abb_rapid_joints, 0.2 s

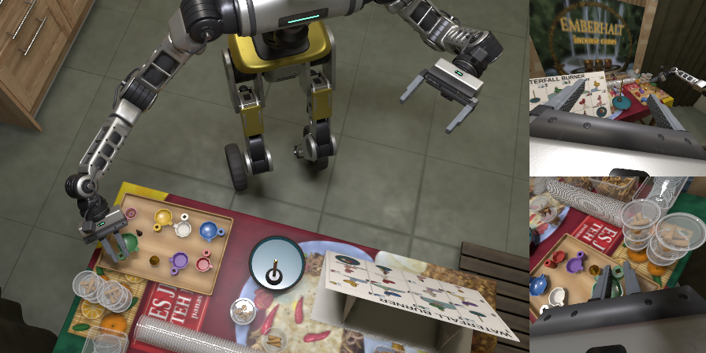R joints -1 41 32 71 -107 64 -57, 441 -570 810, 72 16 -67, 22 -98 0, 20. L joints 6 41 21 130 -78 65 -36, 398 200 1127, 52 -84 -13, -85 -51 -13, 110. Torso joints 413. Camera 821 -287 2070, -36 10 -93, 26 97 0
T_ROB_R: MoveAbsJ [-0.8,40.6,31.8,71.1,-107.3,63.7,-57.1], vmax, fine, tool0;
T_ROB_R: g_MoveTo 20.4;
T_ROB_L: MoveAbsJ [5.9,41.1,21.0,130.0,-77.9,64.8,-36.3], vmax, fine, tool0;
T_ROB_L: g_MoveTo 110.0;
Set_torso [412.8];

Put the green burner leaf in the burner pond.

T_ROB_R: MoveAbsJ [-2.3,41.1,29.9,80.5,-107.2,67.2,-51.2], vmax, fine, tool0;
T_ROB_R: g_MoveTo 0.0;
T_ROB_L: MoveAbsJ [6.0,41.1,21.0,130.0,-77.9,64.8,-36.2], vmax, fine, tool0;
